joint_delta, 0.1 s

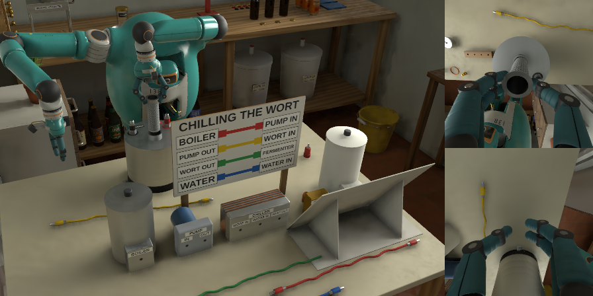R joints 79 99 -79 105 -78 77 18, 391 -454 973, 0 0 -100, -100 -9 0, 21, tips 0 -20 146, 12 19 147, -12 18 146. L joints 120 14 -73 64 -72 100 -14, 404 -130 1127, 0 6 -100, -4 -100 -6, 32, tips 0 25 145, 12 -24 146, -12 -25 146. Torso joints 485. Base. Camera 1815 -509 1877, -76 35 -55, 40 91 2

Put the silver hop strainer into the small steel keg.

R500500500500500500500501t500500500i500500500m500500500 L496502499506498497502485t500492497i500508498m500507499 B500500500
